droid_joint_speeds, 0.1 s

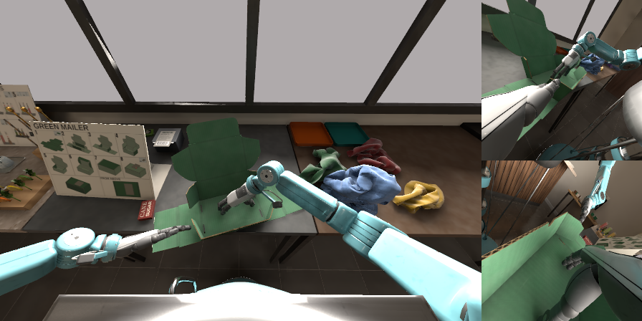R joints 39 16 -57 85 66 -67 -60, 390 14 865, 8 4 -100, -25 97 2, 96, tips 15 -12 122, 21 106 124, 4 106 125. L joints -9 75 -39 113 136 -34 -29, 205 208 916, -51 -71 -48, -86 47 22, 30, tips 56 -104 74, 27 -143 97, 4 -153 102. Torso joints 399. Base. Head 0 49. Camera 117 0 1453, 66 0 -75, 0 -100 0

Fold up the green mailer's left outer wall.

[0.00, 0.00, 0.00, 0.00, 0.00, 0.00, 0.00, 0.09, 0.000, 0.000, 0.000, 0.000, 0.000, 0.000, 0.000, 0.000, 0.000, -0.78, 0.13, 0.46, 0.01, 0.60, 0.27, -1.27, 0.69, 0.000, 0.000, 0.000, 0.000, 0.000, 0.000, 0.000, 0.000, 0.000, 0.000, 0.000, 0.000, 0.00, 0.00, 0.00]
